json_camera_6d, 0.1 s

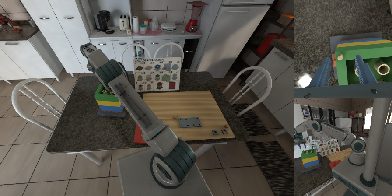R -334 -157 870, 1 52 86, 100 7 -6, 44. Base. Camera 838, 0 -64 -77
{"arm": {"position": [-0.334, -0.157, 0.870], "rotation": [0.091, -0.852, 0.515, 0.996, 0.072, -0.057], "gripper": 0.044}, "base": [0.000, 0.000, 0.000]}

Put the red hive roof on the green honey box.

{"arm": {"position": [-0.304, -0.151, 0.848], "rotation": [0.091, -0.848, 0.523, 0.996, 0.072, -0.058], "gripper": 0.044}, "base": [0.000, 0.000, 0.000]}
